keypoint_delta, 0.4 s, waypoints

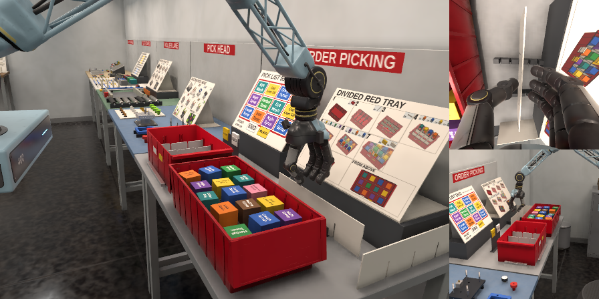R 251 368 891, 13 99 6, 89 -14 42, 21, tips 0 -23 176, 30 21 178, 0 21 178, -30 21 178. Base. Camera 508, 1 31 95, 100 -2 0

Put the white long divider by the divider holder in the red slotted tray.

R498542503506499501498500497t500500500i500500500m500499500r500499500 B500500500
